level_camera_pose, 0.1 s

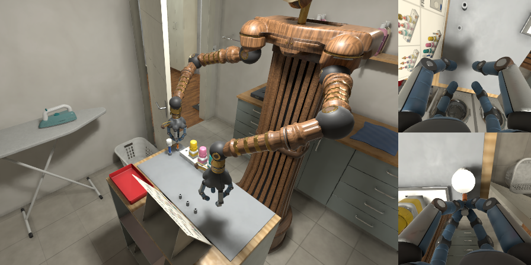R -136 943 1272, 0 100 -1, 6 1 100, 13, tips 0 -15 179, 17 0 179, 0 17 180, -17 0 179. L 96 865 708, 0 100 0, -23 0 97, 54, tips 0 37 178, 37 0 179, 0 -37 179, -37 0 179. Base. Camera 1058, 1 57 82, 100 -2 0
R466736568500600499506501600013t500500500i500500500m500500500r500500500 L524716427500600500477500597054t500500500i500500500m500500500r500500500 B500500500

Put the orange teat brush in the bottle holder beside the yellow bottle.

R466734568500600499506501600013t500499500i496500500m500500499r503500500
